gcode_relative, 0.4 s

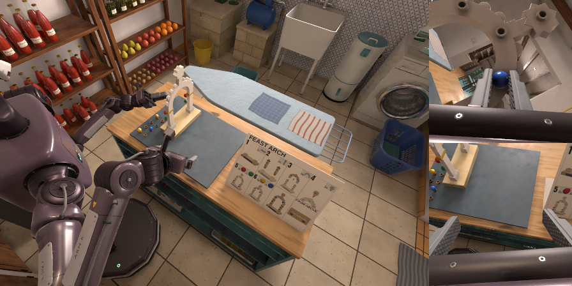R 412 -253 372, 58 41 -71, 57 -82 0, 110. L 567 144 259, 79 -55 28, -45 -21 86, 21. Base. Camera 254 -610 968, 39 44 -81, 80 -60 6

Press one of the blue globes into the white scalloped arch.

T1 G91 G1 X0.1 Y-0.3 Z-0.1
T2 G91 G1 X-2.8 Y9.1 Z-2.1 A-3.8 B-1.6 C0.0 S0.2
